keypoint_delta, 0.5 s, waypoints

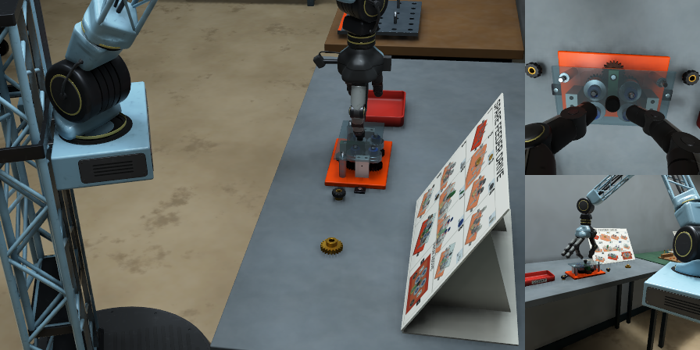R 180 831 1666, 0 100 0, 20 0 98, 36, tips 0 -32 175, 30 124 158, 0 27 177, -30 124 157. Camera 949, -2 50 86, 100 5 0

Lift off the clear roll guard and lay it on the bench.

R499523501502499504500499495t500501500i500501499m500501500r500500499
